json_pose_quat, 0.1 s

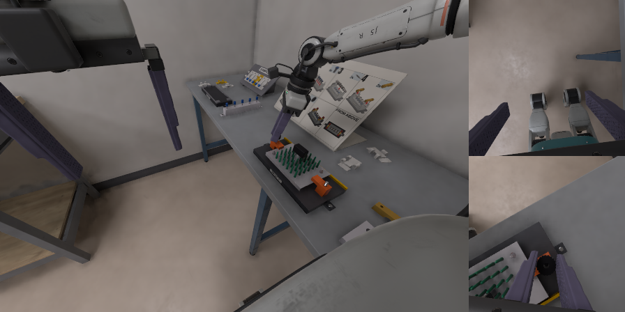R 498 -370 78, 13 16 -98, 79 -62 0, 31. L 371 31 248, 0 0 -100, 0 -100 0, 128. Base. Head -26 43. Camera 145 -36 405, 66 -32 -68, -44 -90 0
{"right": {"position": [0.498, -0.370, 0.078], "rotation": [0.043, -0.894, -0.435, -0.094], "gripper": 0.031}, "left": {"position": [0.371, 0.031, 0.248], "rotation": [0.001, 1.000, 0.002, 0.000], "gripper": 0.128}, "base": [0.000, 0.000, 0.000], "head": [-0.450, 0.749]}

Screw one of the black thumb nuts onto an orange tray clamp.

{"right": {"position": [0.499, -0.370, 0.078], "rotation": [0.036, -0.924, -0.368, -0.097], "gripper": 0.000}, "left": {"position": [0.371, 0.031, 0.249]}, "head": [-0.448, 0.749]}
